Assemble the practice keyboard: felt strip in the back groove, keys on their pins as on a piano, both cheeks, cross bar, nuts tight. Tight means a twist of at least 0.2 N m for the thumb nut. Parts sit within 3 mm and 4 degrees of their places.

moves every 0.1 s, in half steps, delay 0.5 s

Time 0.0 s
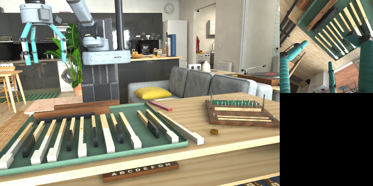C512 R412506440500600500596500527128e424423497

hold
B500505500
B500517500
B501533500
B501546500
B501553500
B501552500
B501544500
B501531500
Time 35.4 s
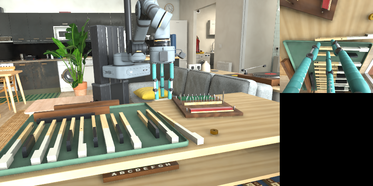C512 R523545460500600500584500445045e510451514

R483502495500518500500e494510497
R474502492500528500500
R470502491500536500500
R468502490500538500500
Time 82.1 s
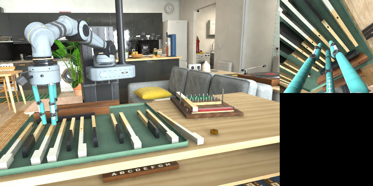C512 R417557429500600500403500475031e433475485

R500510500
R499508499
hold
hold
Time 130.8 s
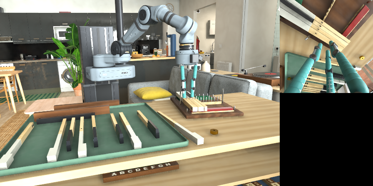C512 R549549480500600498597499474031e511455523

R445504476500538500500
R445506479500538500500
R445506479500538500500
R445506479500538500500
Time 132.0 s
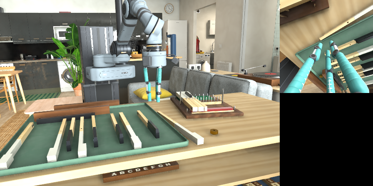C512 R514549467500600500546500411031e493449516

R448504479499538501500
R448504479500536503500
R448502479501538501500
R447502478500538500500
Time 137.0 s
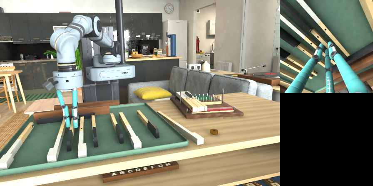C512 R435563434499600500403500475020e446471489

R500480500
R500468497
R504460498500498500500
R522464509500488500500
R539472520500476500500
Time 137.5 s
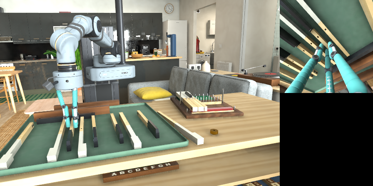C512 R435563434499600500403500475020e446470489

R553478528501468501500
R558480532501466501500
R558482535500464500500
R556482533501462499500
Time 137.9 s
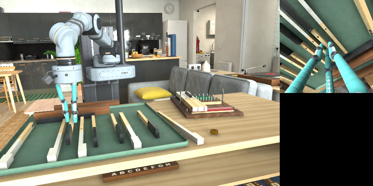C512 R436556433499600500403499474020e446468490

R558480532501462499500
R559482530503464500500
R558482529501464501500
R558484529500464500500
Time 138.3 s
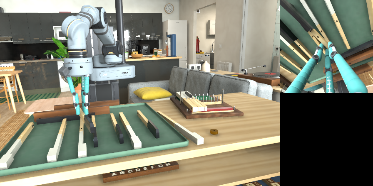C512 R448551439499600499413499451020e456458497

R552488526501464499500
R549494524501464499500
R549494518501464499500
R549494518500462500500
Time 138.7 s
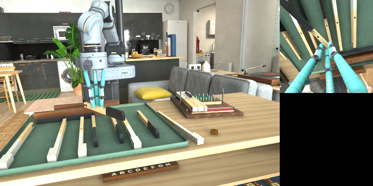C512 R461547446500600500430499428020e464452503

R550494517500464500500
R550494517500464500500
R549496518501464499500
R550496519501464499500
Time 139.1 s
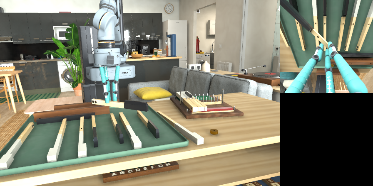C512 R472545452500600500453500412020e470449507

R552494521500464500500
R552492521500462500500
R552494521500462500500
R550496519500464500500
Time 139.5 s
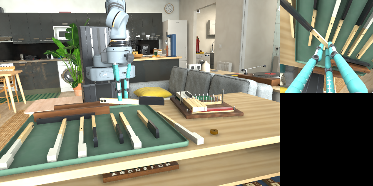C512 R483543455500600500480500402020e476447510

R550496519500464500500
R552496521501464499500
R553496519501464499500
R550496517500464500500
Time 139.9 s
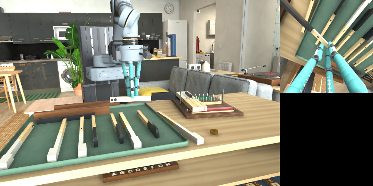C512 R493542459500600500504500400020e481446512

R549494518499464499500
R549494521500464497500
R550494519501462499500
R550496517500464500500
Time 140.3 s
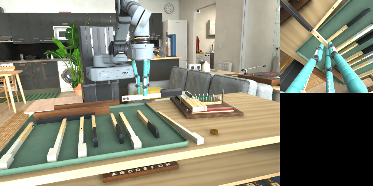C512 R504541463500600500532500405020e486446515

R550496517500464500500
R550494519500464500500
R552494521499464499500
R560496523499464499500
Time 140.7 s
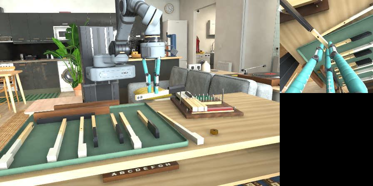C512 R517540468501600500560500420020e493446517

R569496526500462500500
R576498527500462500500
R577500526501464499500
R579500524500464497500
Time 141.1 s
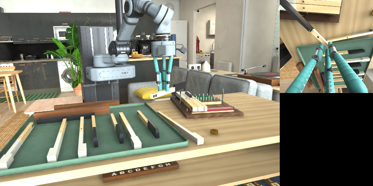C512 R527539471500600500578500437020e497447519

R582500524500464497500
R583498525499464499500
R579498527500464500500
R572502526500466500500
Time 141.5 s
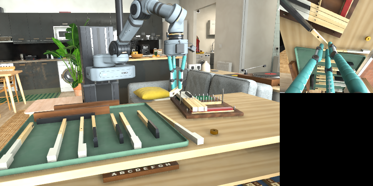C512 R541538476500600500593500462020e505451521

R547512514500480497500
R521522503500494497500
R507526498
R503532497
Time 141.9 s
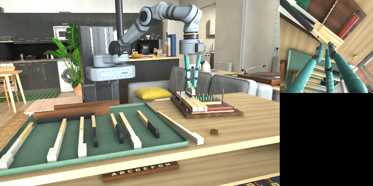C512 R559538481500600500599500489020e516460522

R503532497
R501528499
R500520497
R499514499
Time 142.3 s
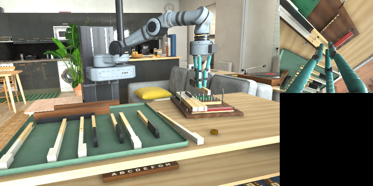C512 R570542485501600500600499505020e524472522

hold
hold
hold
hold
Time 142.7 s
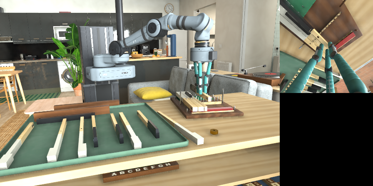C512 R570548485501600500600499505020e524472521

hold
R499502501
hold
R499502501499498501500
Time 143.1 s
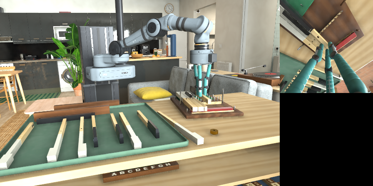C512 R570550484501600500600499505020e524472521

R499502501
R500504503
R500504500
R500506500
hold
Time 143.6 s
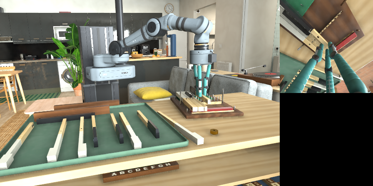C512 R570550484501600500600499505020e523472522

R500504500
hold
hold
R500500500
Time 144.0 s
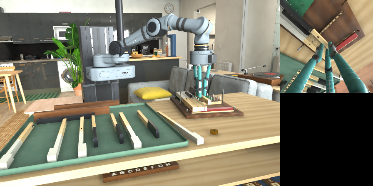C512 R570551485500600499600500506020e524472522

hold
hold
R497502500
R497504500497502500500
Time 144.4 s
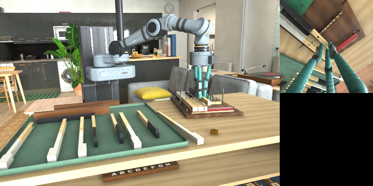C512 R570552485500600499600500506020e524472522

R497506500
R499506501494500500500
R499506501494498500500
R499504501494498500500
R500506500497500500500
R499506499
R499506499
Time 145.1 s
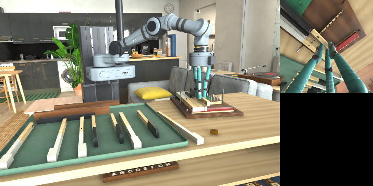C512 R570553485501600498600499505020e523469523

R499504499
R499504499
R500504500
R499504501
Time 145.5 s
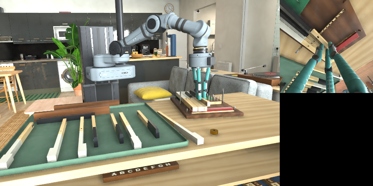C512 R570554485501600494600499505020e523467524

hold
hold
hold
hold
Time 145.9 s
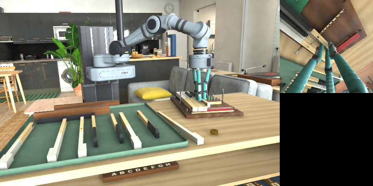C512 R570555485501600495600499505020e523468524

R497500500500500500514
R497500500500500500511
hold
R500500500
hold
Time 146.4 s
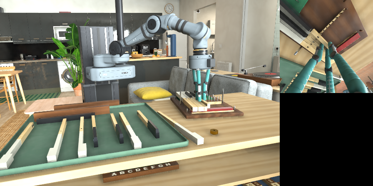C512 R570556485501600495600499505020e523468524

hold
hold
hold
hold
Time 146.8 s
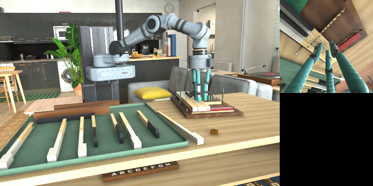C512 R569556485501600495600499505031e523468524

hold
R503502500
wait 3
R500496500
R500490500
R496484499500502500500
R488480495500506500500
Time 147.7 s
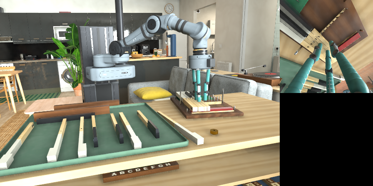C512 R569556485501600495600499505031e523468524

R461482486503518500500
R434488477506532500500
R420490472506538500500
R421488473504538501500
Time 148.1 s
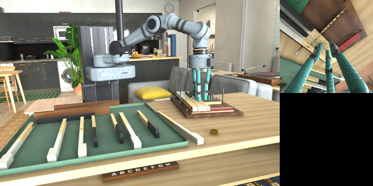C512 R569554485501600495600499505031e523467524

R423486474504538501500
R426486477506536500500e460472490
R425492474503536500500
R430498476501538501500
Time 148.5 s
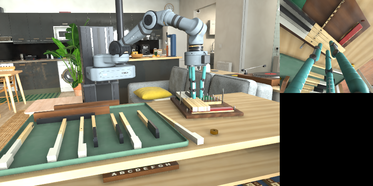C512 R559551482501600497599499488031e515459521

R431502474500538503500
R433500476500538503500
R434500480500536500500
R434502480500538500500
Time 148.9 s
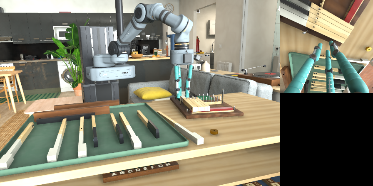C512 R542548476501600500592499460031e506453519

R433502478501538501500
R435502475500536503500
R435502475499536501500
R434502477500538500500
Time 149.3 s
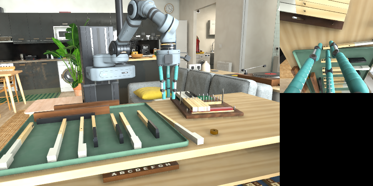C512 R529548472500600500579500438031e500450517

R434500474500538500500
R435500470501538501500
R435502473501538501500
R436506478500536500500
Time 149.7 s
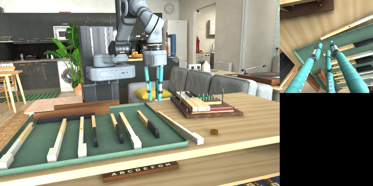C512 R514548467500600500558500419031e492448515

R434506480499536501500
R437504477499538501500
R438502475500538500500
R437500474500536500500
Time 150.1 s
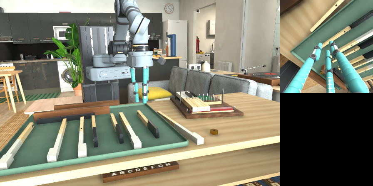C512 R498549461500600500528500404031e482448510

R434500474499536501500
R434500474499538501500
R431502474500538500500
R433502476500536500500
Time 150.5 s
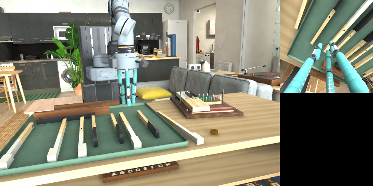C512 R484550456500600500500500400031e475449507

R431502474500536500500
R434500474500538500500
R434502474500538500500
R433502473499538501500
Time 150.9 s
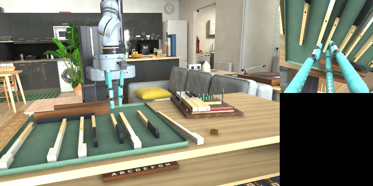C512 R469550451500600500472500404031e466451503

R431502474499538501500
R430500473500536500500
R424502470500536500500
R417506466500536500500
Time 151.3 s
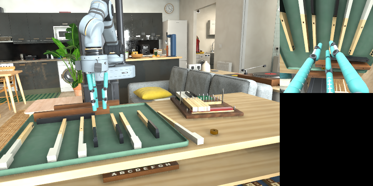C512 R454550445500600500446501416031e457454499

R412508465499538501500
R411508464499538501500
R411508461499536499500
R415510462499534499500
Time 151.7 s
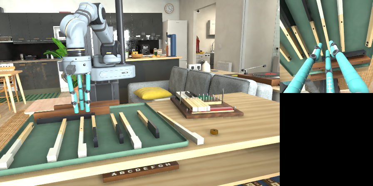C512 R439550440500600501424501435031e446459494

R438516470497526500500
R467518480497516500500
R491514489
R498510496
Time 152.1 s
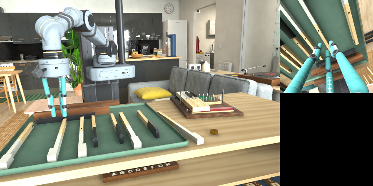C512 R422552433500600501410500456031e436466489

R500506497
hold
hold
hold
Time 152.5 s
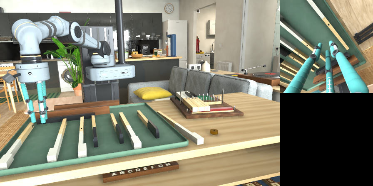C512 R408555427500600500403500475031e424477484

hold
hold
B499496500
B497484500
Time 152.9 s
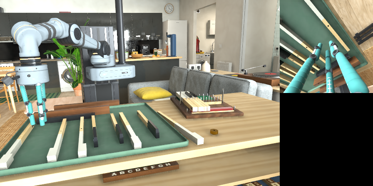C512 R408556427500600500403500475031e424478483

B495472500
B494468500
B496477500
hold
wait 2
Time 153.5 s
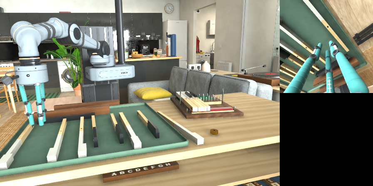C512 R405556426500600500403500475031e418478482

hold
hold
R500500500
hold
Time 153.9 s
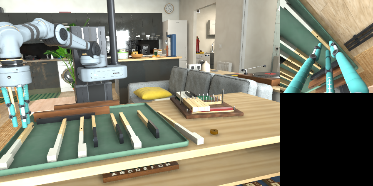C512 R395556424501600500403501475031e412478480

hold
hold
R500504500
R503508500
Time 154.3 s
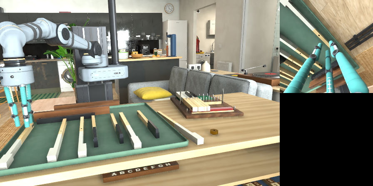C512 R396556424500600500403500475031e412478480

R504514498
R503518497
R501518499
R500516500
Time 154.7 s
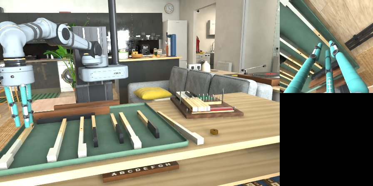C512 R396556424500600500403500475031e412478480

R499514499
R499512499
R499508499
R497506500
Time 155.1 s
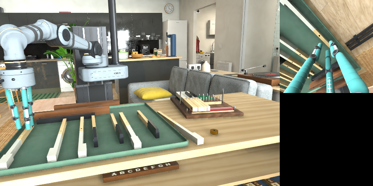C512 R397559423500600500403500475031e413480480

hold
hold
R500500500
hold
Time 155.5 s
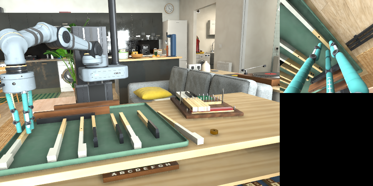C512 R397562423500600500403500475031e413482480

R501500499500500500482
hold
R500500500
hold
